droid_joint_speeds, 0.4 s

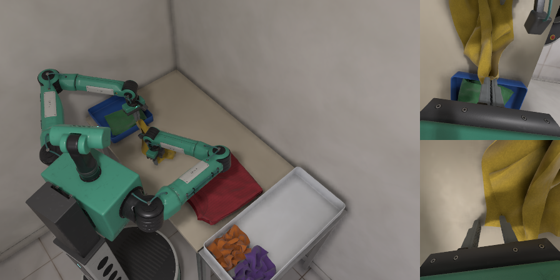R joints 82 13 -100 108 -103 82 0, 446 46 17, 3 0 -100, 99 12 3, 39. L joints 107 50 -106 114 -82 83 134, 529 228 162, 0 0 -100, -95 31 0, 2. Torso joints 602. Base. Camera -297 -754 1543, 52 33 -79, 53 -85 0

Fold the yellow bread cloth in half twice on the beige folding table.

[-0.04, -0.01, -0.03, -0.04, -0.04, -0.03, -0.01, 0.65, 0.00, 0.00, 0.00, -0.01, 0.00, 0.00, -0.01, 1.00, -0.001, 0.000, 0.000, 0.000]
